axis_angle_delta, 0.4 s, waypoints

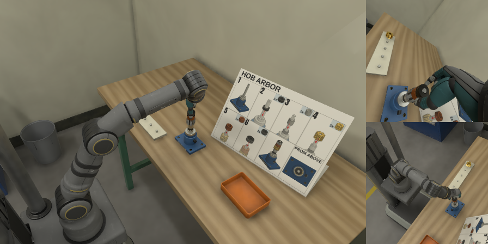R 536 18 163, 0 -1 -100, 64 77 -1, 22, tips 13 15 105, 12 63 105, 5 36 62. Base. Camera 60 -607 781, 44 62 -65, 82 -57 1

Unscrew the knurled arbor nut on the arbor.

position: 0.0 0.0 0.0; rotation: 0.00 0.00 -1.00 19.7; gripper: 2.3; thumb: 0.0 0.0 0.0; middle: 0.0 0.0 0.0
